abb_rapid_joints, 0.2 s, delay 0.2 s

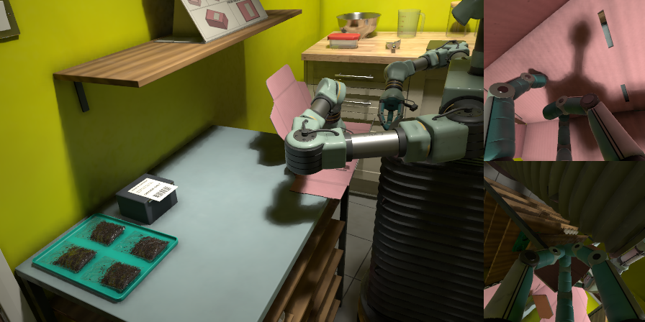R joints 69 86 -77 141 -71 58 107, 261 -182 829, -7 79 -61, -6 61 79, 0, tips 0 -5 146, 6 2 146, -4 3 147. L joints 86 33 -79 124 -122 103 152, 397 56 813, 3 -25 -97, -6 97 -25, 49, tips 0 -21 116, 31 -19 145, -33 -20 147. Torso joints 186. Base. Camera 87 1147 1413, 45 -75 -48, -88 -47 -8
T_ROB_R: MoveAbsJ [68.8,85.6,-77.0,141.1,-71.2,58.0,107.4], vmax, fine, tool0;
T_ROB_R: g_MoveTo 0.0;
T_ROB_R: Set_thumb [0.0,-5.4,145.8];
T_ROB_R: Set_index [5.8,2.4,146.2];
T_ROB_R: Set_middle [-3.8,3.3,147.0];
T_ROB_L: MoveAbsJ [86.2,32.8,-78.8,123.9,-121.6,102.5,152.4], vmax, fine, tool0;
T_ROB_L: g_MoveTo 48.5;
T_ROB_L: Set_thumb [0.0,-21.4,115.8];
T_ROB_L: Set_index [31.2,-19.0,145.1];
T_ROB_L: Set_middle [-33.3,-20.1,146.6];
Set_torso [185.9];
Set_base [0.0,0.0,0.0];

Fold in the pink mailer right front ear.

T_ROB_R: MoveAbsJ [69.0,84.4,-76.7,140.8,-71.7,57.9,108.7], vmax, fine, tool0;
T_ROB_R: g_MoveTo 48.6;
T_ROB_R: Set_thumb [0.0,24.2,122.9];
T_ROB_R: Set_index [-30.8,-17.5,108.9];
T_ROB_R: Set_middle [32.5,-18.6,107.5];
T_ROB_L: MoveAbsJ [85.8,32.4,-79.9,123.4,-122.0,102.7,152.3], vmax, fine, tool0;
T_ROB_L: Set_thumb [0.0,-21.4,116.1];
T_ROB_L: Set_index [30.9,-19.0,146.1];
T_ROB_L: Set_middle [-34.0,-19.2,147.6];
Set_base [0.2,0.0,0.0];
